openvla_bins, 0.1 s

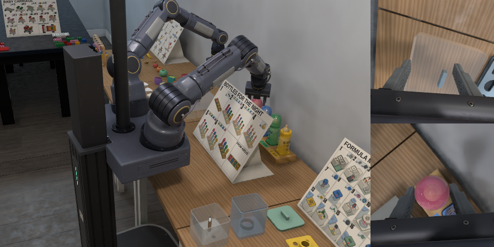R 338 -98 1910, 8 60 80, 97 13 -19, 56. L 158 -220 2049, -2 88 47, -85 22 -47, 69. Base. Camera 954, 3 -88 -47

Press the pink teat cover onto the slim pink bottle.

128 130 129 128 128 128 164 128 128 128 128 128 128 160 128 128 128
